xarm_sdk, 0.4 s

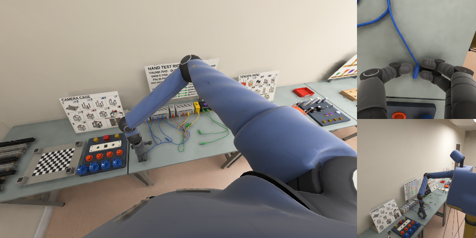R 520 167 7, 0 0 -100, -100 -1 0, 18, tips 0 -21 159, 15 20 160, -15 19 160. Base. Head -12 52. Camera 131 -17 877, 60 -13 -79, -21 -98 0
arm.set_servo_cartesian([519.5, 166.6, 7.0, 179.9, 0.0, -89.5])
arm.set_gripper_position(98)
arm.move_thumb(0.0, -20.7, 158.8)
arm.move_index(15.2, 19.7, 160.0)
arm.move_middle(-15.2, 19.1, 160.4)
base.move(0.0, 0.0, 0.0)
head.move(-11.9, 52.0)

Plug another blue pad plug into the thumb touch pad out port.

arm.set_servo_cartesian([519.7, 167.2, -0.1, 179.9, 0.1, -89.5])
arm.move_thumb(0.0, -20.8, 158.7)
arm.move_index(15.2, 19.8, 159.9)
arm.move_middle(-15.2, 19.2, 160.3)
